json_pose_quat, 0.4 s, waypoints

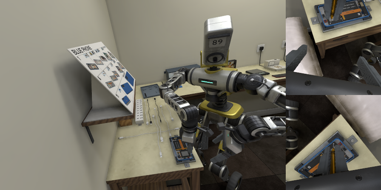R 471 117 60, 0 0 -100, 91 42 0, 9. L 410 206 68, 24 -56 -79, -92 -39 0, 110. Base. Camera 899 425 612, -51 -75 -41, -77 62 -17
{"right": {"position": [0.471, 0.117, 0.060], "rotation": [0.002, 0.539, 0.842, 0.000], "gripper": 0.009}, "left": {"position": [0.410, 0.206, 0.068], "rotation": [0.178, 0.790, -0.522, 0.268], "gripper": 0.110}, "base": [0.000, 0.000, 0.000]}

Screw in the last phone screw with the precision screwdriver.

{"right": {"position": [0.470, 0.118, 0.060], "rotation": [0.002, 0.136, 0.991, 0.001], "gripper": 0.000}}
